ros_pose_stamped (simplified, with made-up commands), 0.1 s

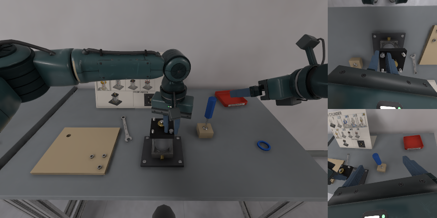R 484 -257 280, 77 28 -57, 34 -94 0, 110. L 438 -25 163, 0 0 -100, 24 97 0, 20. Base. Head 0 38. Camera 116 0 495, 79 0 -62, 0 -100 0
right_pose: {position: {x: 0.4836, y: -0.2571, z: 0.2797}, orientation: {x: -0.873, y: -0.153, z: -0.456, w: 0.078}}
right_gripper: {position: 0.1100}
left_pose: {position: {x: 0.4375, y: -0.0245, z: 0.1630}, orientation: {x: -0.123, y: -0.992, z: 0.000, w: 0.001}}
left_gripper: {position: 0.0201}
base: {forward: 0.0000, left: 0.0000, turn_left: 0.000}
head: {pan: 0.000, tilt: 0.663}

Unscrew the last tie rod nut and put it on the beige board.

right_pose: {position: {x: 0.4834, y: -0.2573, z: 0.2796}, orientation: {x: -0.873, y: -0.153, z: -0.456, w: 0.078}}
left_pose: {position: {x: 0.4376, y: -0.0247, z: 0.1628}, orientation: {x: -0.384, y: -0.923, z: 0.000, w: 0.001}}
base: {forward: 0.0001, left: 0.0000, turn_left: 0.000}
head: {pan: 0.002, tilt: 0.661}
